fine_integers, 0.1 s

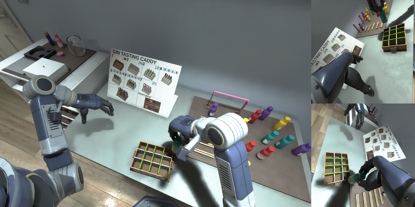R 355 -43 206, -2 -2 -100, 72 69 -3, 15, tips 15 28 124, 23 59 125, 6 58 125, -10 42 56, -22 42 51. L 428 300 183, 0 0 -100, -50 87 0, 96, tips 15 12 123, 21 -106 124, 4 -106 125, -13 -107 122, -28 -104 102. Base. Camera 109 10 710, 63 8 -78, 12 -99 0
35527,-4322,20559,-12306,-28830,431,1518,1521,2843,12426,2332,5880,12515,578,5842,12550,-979,4212,5612,-2156,4159,5127,42773,29983,18285,8097,-30334,-12,9600,1502,1200,12308,2111,-10568,12423,401,-10621,12529,-1255,-10690,12155,-2815,-10437,10222,0,0,0

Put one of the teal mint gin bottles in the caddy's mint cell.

35537,-1719,19312,-11657,-29051,333,74,1436,4040,12127,2249,5421,12360,541,5109,12200,-1066,4296,5524,-2125,4159,5128,42765,29991,18282,8101,-30340,-8,9600,1501,1199,12308,2112,-10567,12423,401,-10621,12529,-1257,-10690,12155,-2817,-10437,10222,-5,11,1
